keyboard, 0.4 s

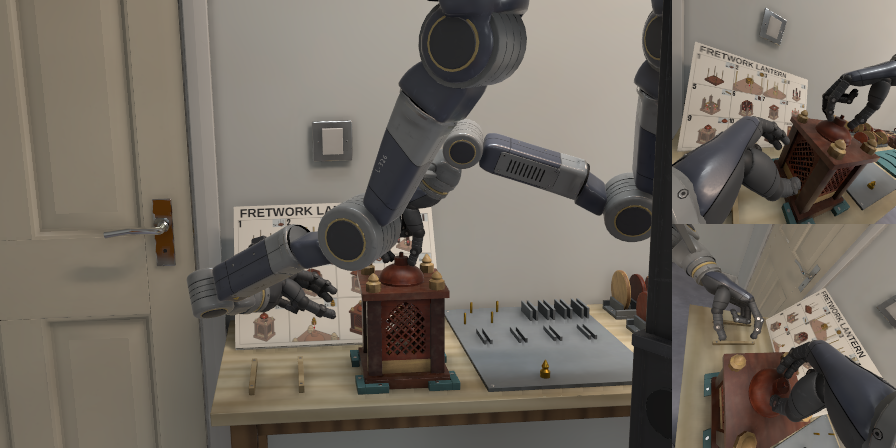R 104 368 1409, -1 100 0, -80 -1 60, 33, tips 15 23 124, 24 70 125, 6 71 125, -10 41 63, -22 40 56. L -26 437 1368, 86 49 14, 3 22 -98, 51, tips 15 -14 125, 24 -80 126, 6 -80 126, -10 -40 66, -21 -39 59. Base. Camera 581, -1 21 98, 100 3 0

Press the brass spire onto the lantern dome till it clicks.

R> d3 r26 s1 ring 0 0 1 little 0 0 3
